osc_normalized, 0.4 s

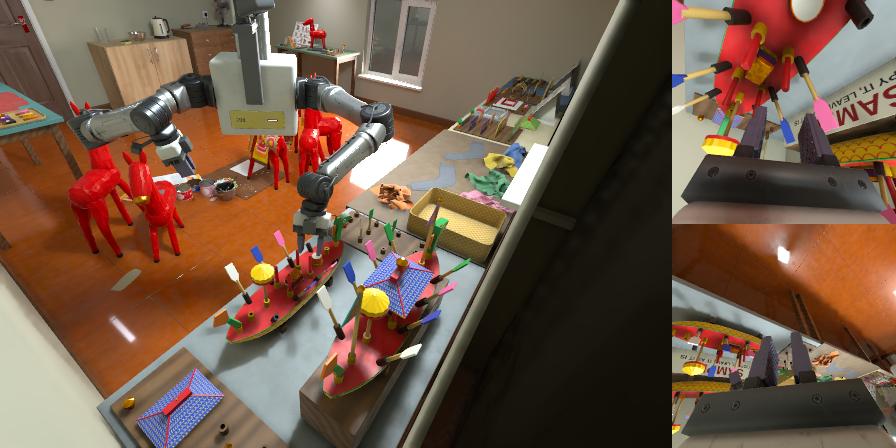R 473 -157 1079, -13 24 -96, -99 -14 10, 20. L 677 204 946, 35 -8 -93, 22 98 0, 41. Base. Camera 1337 208 1552, -78 8 -62, 6 100 4

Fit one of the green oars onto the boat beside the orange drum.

[0.000, 0.000, 0.000, 0.000, 0.000, 0.000, 0.57, -0.355, 0.464, 0.086, -0.006, 0.004, 0.398, 0.13, 0.000, 0.000, 0.000]
